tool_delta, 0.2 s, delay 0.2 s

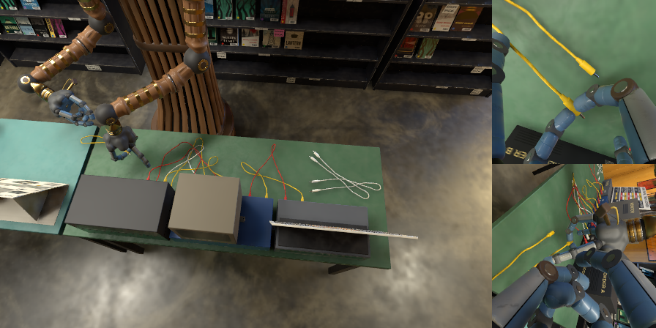R -725 1097 726, 83 40 -40, -18 -49 -85, 0, tips 0 15 156, 17 0 179, 0 -24 111, -17 0 179. L -580 1206 610, -9 99 -9, 49 12 86, 6, tips 0 13 161, 120 0 176, 0 -12 161, -116 0 177. Base. Camera 2061, -2 91 41, 100 3 0

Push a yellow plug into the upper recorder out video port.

R500498530500500500500t500504493i501500500m500498502r501500500 L493509480520505520494t500495496i500500500m500509494r500500500 B500500500
